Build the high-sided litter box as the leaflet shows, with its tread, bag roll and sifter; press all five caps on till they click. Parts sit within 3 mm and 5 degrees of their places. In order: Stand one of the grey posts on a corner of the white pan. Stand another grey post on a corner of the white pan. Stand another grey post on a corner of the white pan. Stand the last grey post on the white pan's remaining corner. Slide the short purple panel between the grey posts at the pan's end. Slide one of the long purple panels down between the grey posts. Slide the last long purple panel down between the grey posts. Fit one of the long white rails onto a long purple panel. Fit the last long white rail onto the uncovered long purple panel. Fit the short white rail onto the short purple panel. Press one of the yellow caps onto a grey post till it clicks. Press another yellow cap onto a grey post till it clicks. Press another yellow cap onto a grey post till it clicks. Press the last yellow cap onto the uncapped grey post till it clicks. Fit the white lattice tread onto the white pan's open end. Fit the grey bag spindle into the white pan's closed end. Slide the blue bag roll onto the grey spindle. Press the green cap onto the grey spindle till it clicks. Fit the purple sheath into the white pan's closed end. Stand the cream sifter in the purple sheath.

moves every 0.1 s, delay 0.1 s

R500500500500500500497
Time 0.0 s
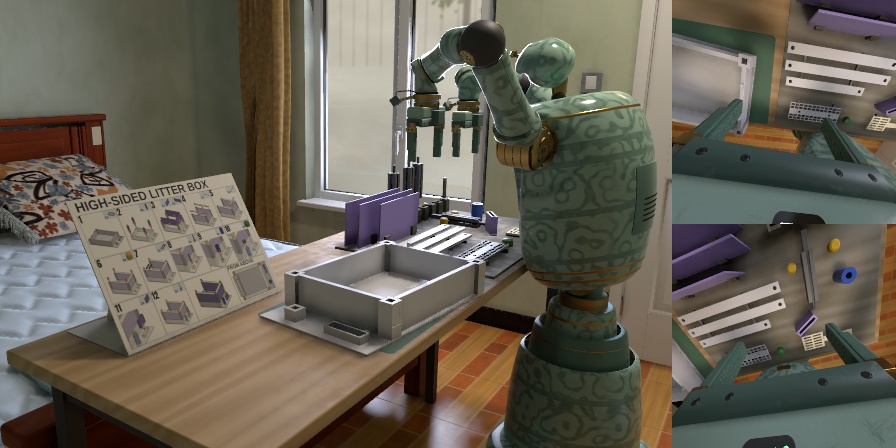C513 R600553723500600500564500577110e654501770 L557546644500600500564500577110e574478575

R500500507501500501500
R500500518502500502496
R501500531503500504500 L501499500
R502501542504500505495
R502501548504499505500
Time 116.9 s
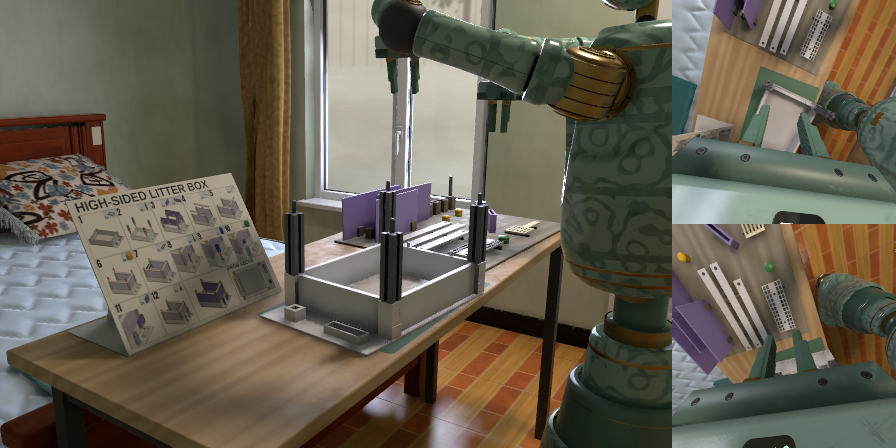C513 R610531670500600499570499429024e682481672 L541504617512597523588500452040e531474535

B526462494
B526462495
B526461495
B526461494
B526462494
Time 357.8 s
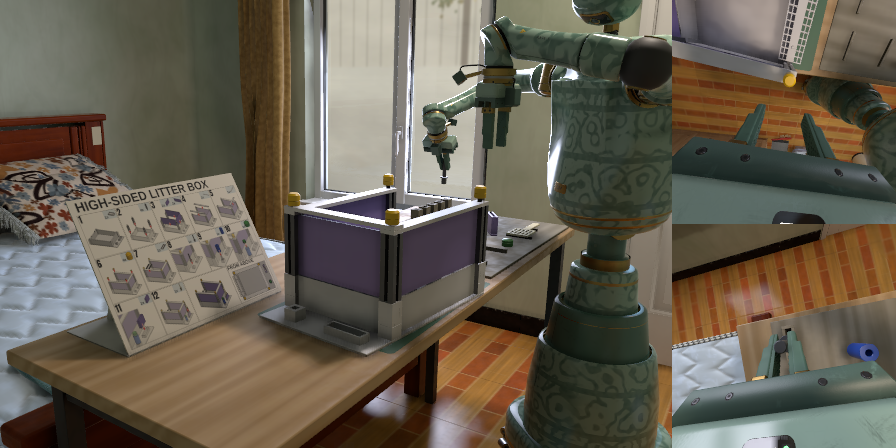C513 R597574796528587541583500444012e647499791 L585531580500600500565500576051e636489531

R474479467500495499500
R475478466500495500500
R475477466500496500500
R476477465500496500500
R476478464500495500500
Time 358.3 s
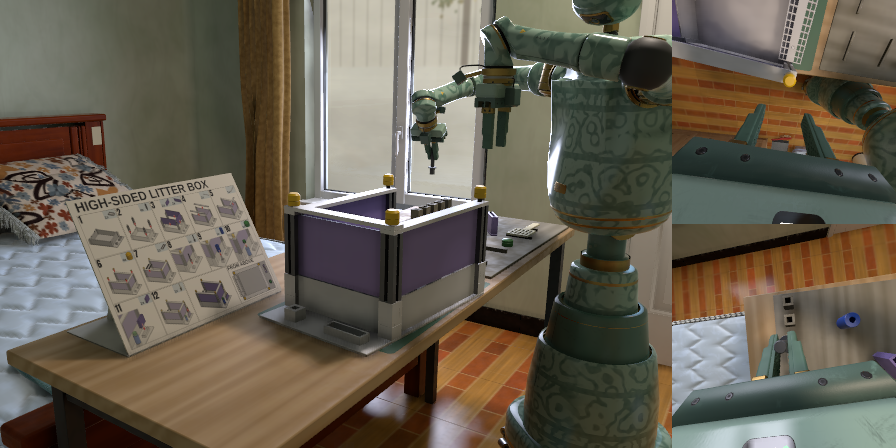C513 R583562777525586544587499451012e631495786 L585531580500600500565501576051e636489531

R476478464500495500500
R477479464500495500500
R477480463500495500500
R479481464500495500500
R483482463500495500500e476484476
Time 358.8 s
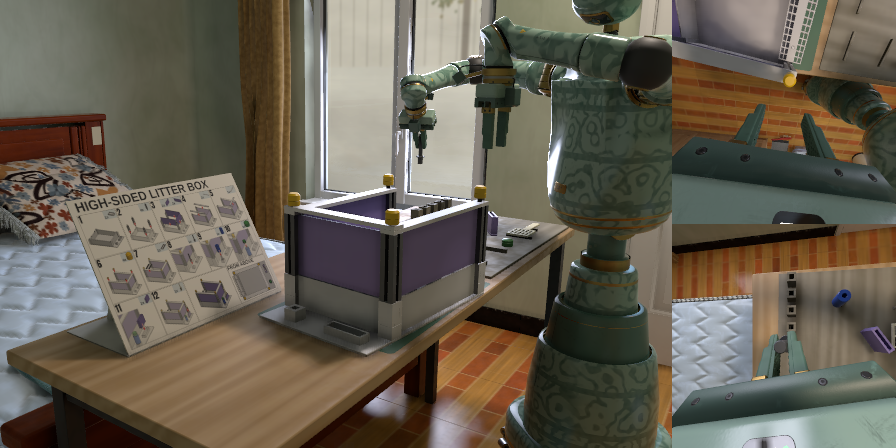C513 R570550757521586546591500459012e615488775 L585531580500600500565501576051e636489531

R487482462500495500500e479480473
R493484459500495500500e481484474
R497486457500495500500e483489475
R497486455499494500500e483489472
R497485454499494500500e483489469
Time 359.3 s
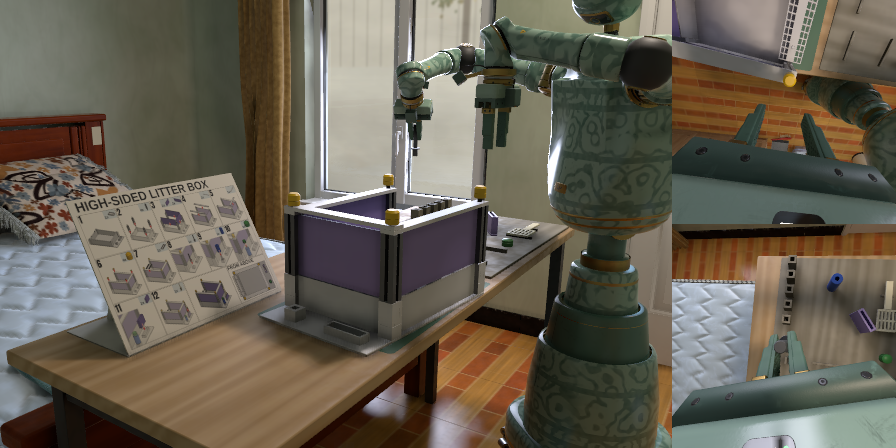C513 R563541735517586548595499469012e603480760 L585532580500600500565500576051e636489531

R498486454500495500500e484491468
R497486455500495500500e485492466
R496487457500494500500e487492465
R495487459500494500500e491487464
R495487461500495500500e493486463
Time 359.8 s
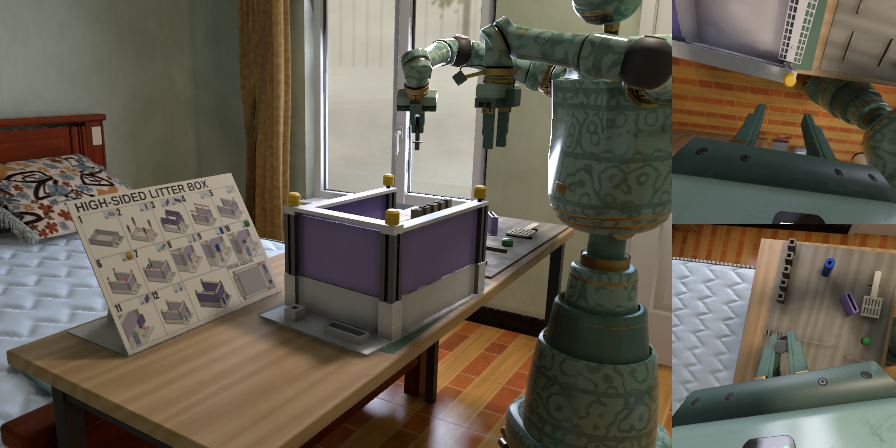C513 R561534710511586550598499479012e594475742 L585532580500600500565500576051e636489531

R495489464499496500500
R497491472499497500500
R498494482500497500500
R499496491
hold
